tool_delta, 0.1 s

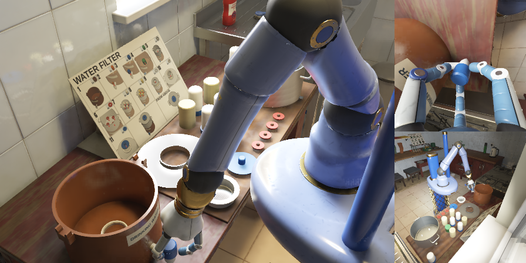R -69 726 508, -30 95 5, 33 16 -93, 41, tips 0 -28 147, 25 14 147, -25 14 146. Base. Camera 805, -1 62 79, 100 1 0

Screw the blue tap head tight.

R498500499496498485500t500500500i500500500m500501500 B500500500
